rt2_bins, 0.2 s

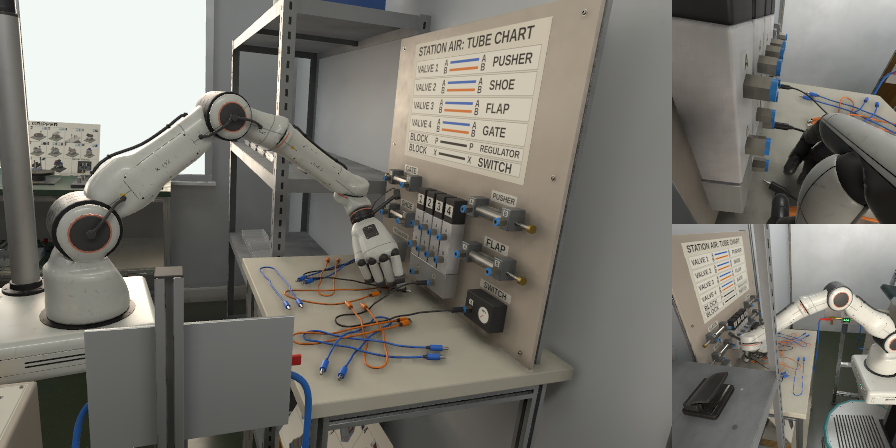R 772 -75 874, 40 -16 -90, -39 -92 0, 15, tips 24 41 154, 24 93 156, 9 62 106, -14 57 94, -30 56 85. Base. Camera 74 -988 1311, 46 85 -24, 88 -46 8

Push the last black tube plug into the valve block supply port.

0 131 126 126 128 128 128 236 128 129 128 128 128 128 128 128 128 128 128 128 128 128 128 128 128 128
